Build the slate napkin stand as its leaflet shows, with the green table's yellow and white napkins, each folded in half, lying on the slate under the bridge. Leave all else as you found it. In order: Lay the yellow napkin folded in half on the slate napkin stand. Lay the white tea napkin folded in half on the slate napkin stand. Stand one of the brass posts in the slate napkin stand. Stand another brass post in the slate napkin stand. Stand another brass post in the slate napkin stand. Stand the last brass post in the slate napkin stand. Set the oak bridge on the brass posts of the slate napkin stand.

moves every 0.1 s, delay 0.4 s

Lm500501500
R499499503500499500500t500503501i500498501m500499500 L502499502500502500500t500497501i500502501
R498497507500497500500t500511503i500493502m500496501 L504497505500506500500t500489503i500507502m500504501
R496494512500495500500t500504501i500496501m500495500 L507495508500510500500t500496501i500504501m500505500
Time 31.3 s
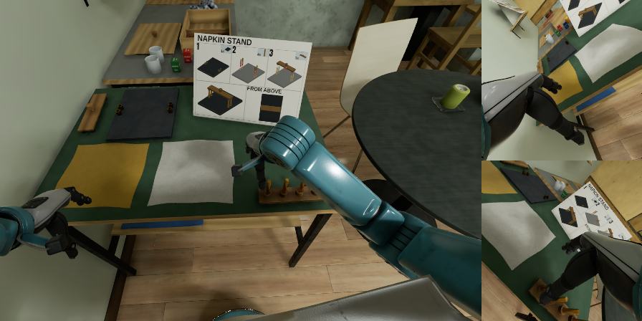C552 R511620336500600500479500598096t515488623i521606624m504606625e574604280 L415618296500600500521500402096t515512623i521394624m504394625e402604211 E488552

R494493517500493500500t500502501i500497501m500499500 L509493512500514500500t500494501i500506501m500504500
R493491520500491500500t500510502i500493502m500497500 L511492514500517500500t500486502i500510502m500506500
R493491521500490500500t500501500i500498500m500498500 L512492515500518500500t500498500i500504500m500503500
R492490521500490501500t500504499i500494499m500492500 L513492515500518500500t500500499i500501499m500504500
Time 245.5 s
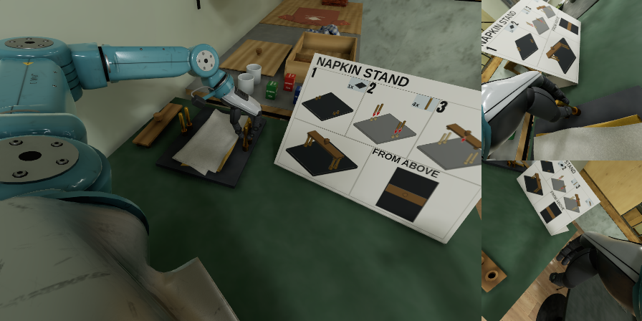C546 R609581241500600500519500598030t515525624i521569626m504570625e600579163 L504605373499600500400499500003t516464624i521444625m504448625e421544338 E551546

Lt500492498i499507498
Lt500497499i499503499
Lt500501500i500499500m500499500
Lt500501500
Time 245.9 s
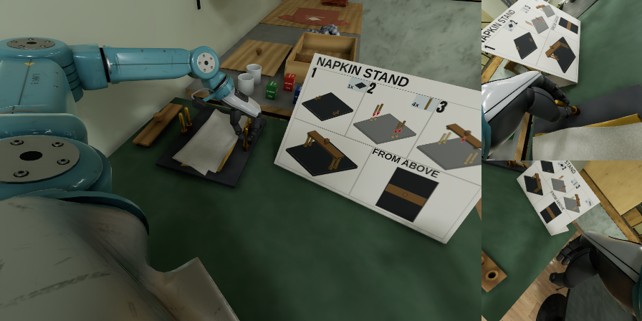C546 R609581241500600500519500598030t515525624i521569626m504570625e600579163 L505605373500600500400500500002t516463624i522444625m504448625e422544338 E551546

Lt500501500i500498500m500497500
Lt500502500i500498500m500497500
Lt500504500i500496500m500494500
Lt500508500i500492500m500488501
Lt500506500
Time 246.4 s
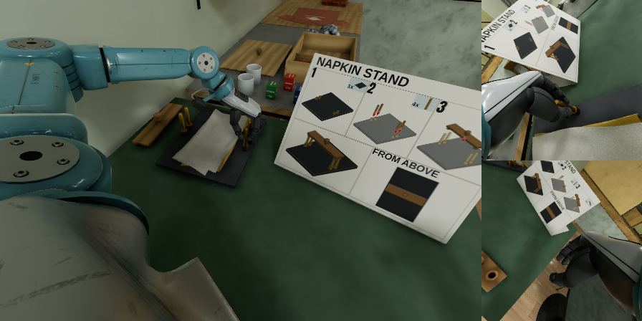C546 R609581241500600500519500598030t515525624i521569626m504570625e600579163 L504606373500600500400500500005t516465624i522442625m504447624e422544338 E551546

hold
hold
Li499500500
L500499500
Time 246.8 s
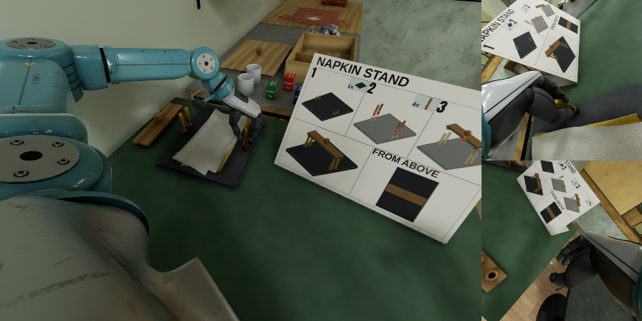C546 R609581241500600500519500598030t515525624i521569626m504570625e600579163 L504606373499600500400499500015t516469624i522438625m504441625e422544338 E551546

L500491500
L499480500
L498470501500498500500
L497465503500496500500t500501500i500499500m500499500
L494473506500491500500
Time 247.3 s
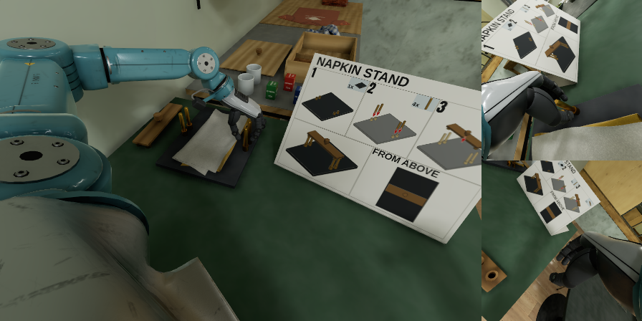C546 R609581241500600500519500598030t515525624i521569626m504570625e600579163 L504606373499600500400499500024t515473624i521434625m504434625e422544338 E551546

L490486509500485500500m500499500
L488494510500482500500t500501500i500498500m500499500
L487496510500482500500t500501500m500499500
L487496511500482500500t500502500i500498500m500498500
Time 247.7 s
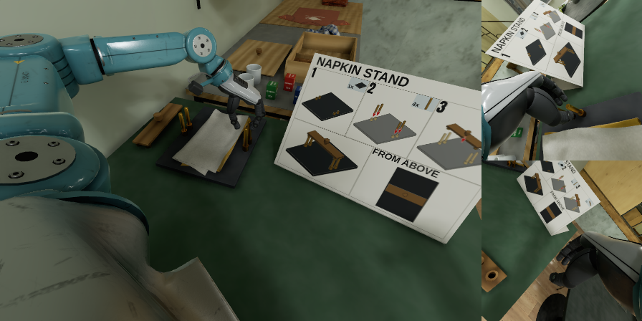C546 R609581241500600500519500598030t515525624i521569626m504570625e600579163 L504594373500600500400500497025t515473624i521434625m504433625e420542337 E551546

L488496511500482500500
L487496511500482500500t500502500i500498500m500498500
L487496510500482500500i500499500
L488495510500482500500t500502500i500498500m500498500
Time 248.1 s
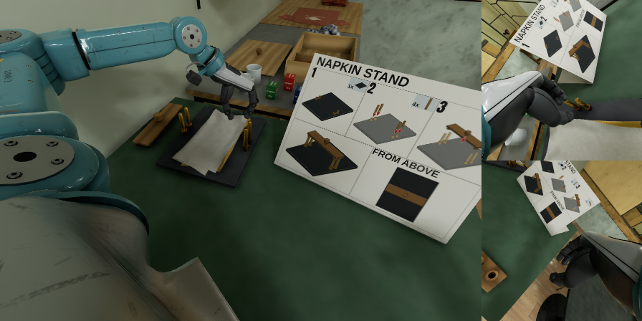C546 R609581241500600500519500598030t515525624i521569626m504570625e600579163 L499590377499600500404499473027t515474624i521432625m504432626e416540334 E551546

L488495511500482500500i500499500m500499500
L487495511500482500500t500502500i500498500m500498500
L487496510500482500500i500499500
L488496510500482500500t500502500i500498500m500498500
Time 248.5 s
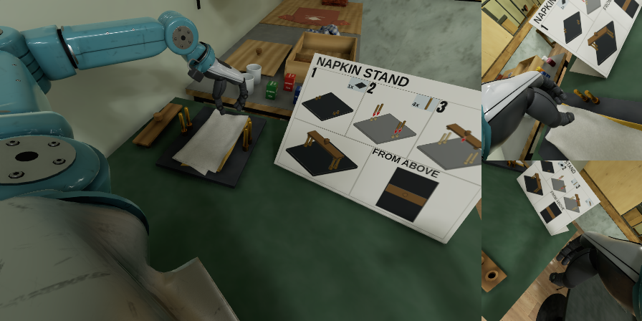C546 R609581241500600500519500598030t515525624i521569626m504570625e600579163 L493588382500600500414499449031t515476624i521430625m504430626e413539331 E551546

L488496511500482500500i500499500
L487496511501482500500t500502500i500498500m500498500
L486498510500481501500i500499500m500499500
L485499508500481501500t500502500i500499500e498503499
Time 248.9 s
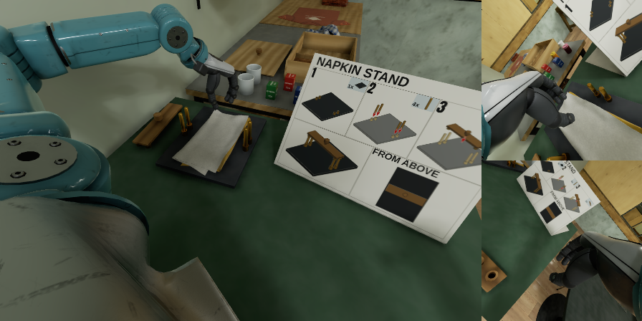C546 R609581241500600500519500598030t515525624i521569626m504570625e600579163 L488586386500600499431500428035t515478624i521428626m504428626e411538329 E551546

L485500508500482500500
L483501507501482500500
L482504506500482500500
L482504506500482500500
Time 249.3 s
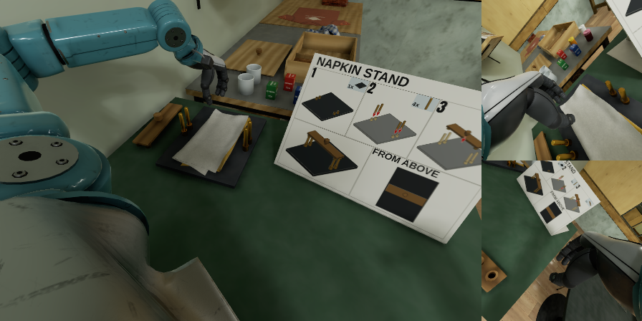C546 R609581241500600500519500598030t515525624i521569626m504570625e600579163 L483585391500600499453499412038t515479624i521426626m504426626e410537329 E551546

L482505506500482501500
L482505506500482501500
L482505505500482500500
L481504505500482500500
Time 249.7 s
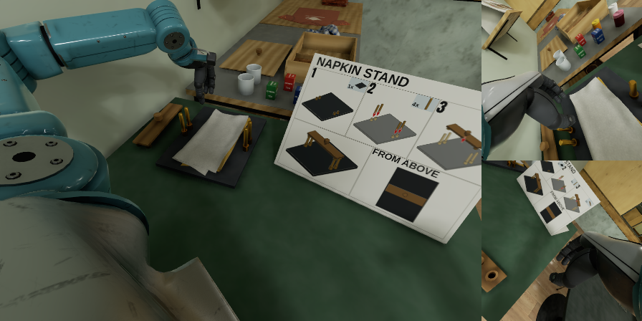C546 R609581241500600500519500598030t515525624i521569626m504570625e600579163 L476586394500600500478500402040t515481624i521426626m504426626e409538328 E551546

L481504506500482500500
L482505506500482501500
L482505506500482501500
L481505506500482500500
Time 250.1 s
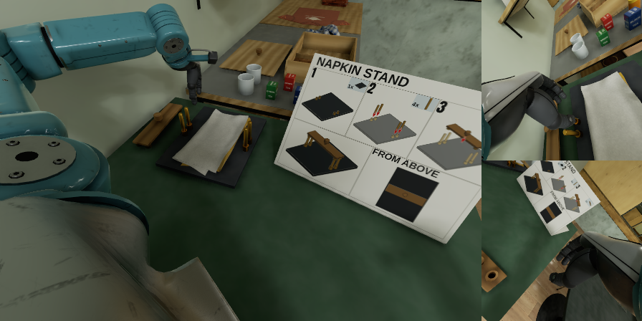C546 R609581241500600500519500598030t515525624i521569626m504570625e600579163 L468588396500600499505499400040t515481624i521426626m504426626e409537328 E551546

L481504505500482500500
L481504505500482501500
L482505506500482501500
L482505506500482500500
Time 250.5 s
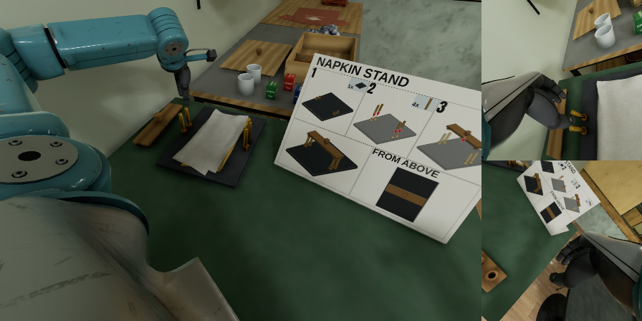C546 R609581241500600500519500598030t515525624i521569626m504570625e600579163 L460590399500600499532499405040t515481624i521426626m504426626e410538329 E551546

L482505506500482500500
L481504505500482500500
L482505505500482501500
L482505506500482501500
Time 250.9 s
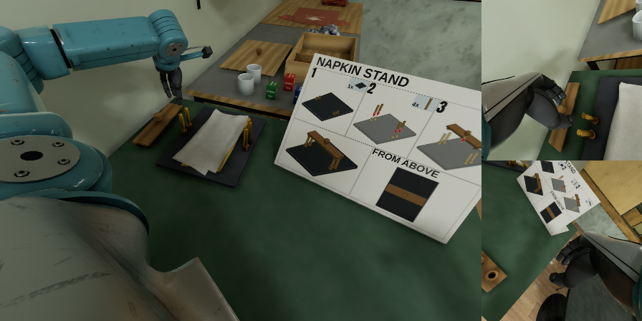C546 R609581241500600500519500598030t515525624i521569626m504570625e600579163 L452591401500600499556499417040t515481624i521426626m504426626e412538330 E551546

L482505506500482500500
L482504506500482500500
L481504505501482501500
L482505505501483501500
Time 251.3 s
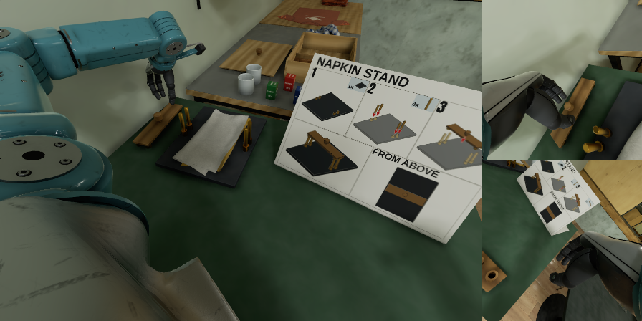C546 R609581241500600500519500598030t515525624i521569626m504570625e600579163 L444593403500600499576499435040t515481624i521426626m504426626e414539332 E551546

L483506505500484500500
L489511503500489500500
L496517501500495500500
L500514500
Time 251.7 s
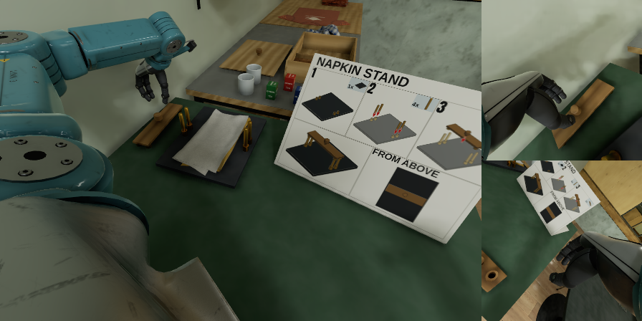C546 R609581241500600500519500598030t515525624i521569626m504570625e600579163 L436595406500600500590500457040t515481624i521426626m504426626e417541335 E551546

L500506500
hold
hold
hold
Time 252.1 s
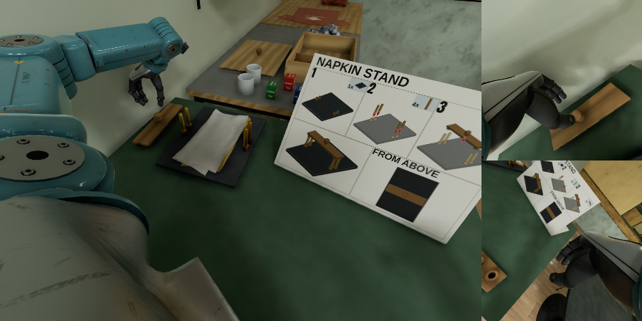C546 R609581241500600500519500598030t515525624i521569626m504570625e600579163 L431600407500600500596499473040t515481624i521426626m504426626e420543337 E551546

L503506498
L506513496500501501500t500499500i500501500m500501500
L505518496
L503518497500501500500t500498500i500502500m500502500
L501517499t501495499i500503499m500502499
